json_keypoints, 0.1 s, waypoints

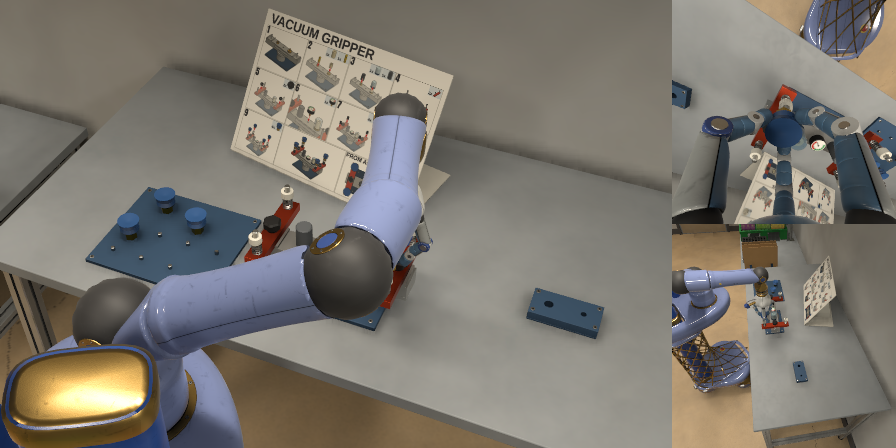R 248 -384 197, 0 0 -100, 53 85 0, 30, tips 0 -24 146, 20 11 146, -19 11 146. Base. Camera -682 -165 1145, 72 -10 -68, -13 -99 1
{"arm": {"points": [247.5, -384.2, 316.7, 234.3, -404.9, 196.6, 260.9, -362.4, 196.8], "thumb": [0.0, -23.6, 146.0], "index": [19.9, 11.4, 146.2], "middle": [-19.5, 11.4, 146.1]}, "base": [0.0, 0.0, 0.000]}

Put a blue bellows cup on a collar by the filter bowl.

{"arm": {"points": [248.4, -382.6, 315.4, 238.3, -397.9, 195.5, 257.3, -367.6, 195.4], "thumb": [0.0, -15.3, 143.2], "index": [8.9, 4.4, 141.2], "middle": [-9.3, 5.5, 142.1]}, "base": [0.0, 0.2, 0.001]}
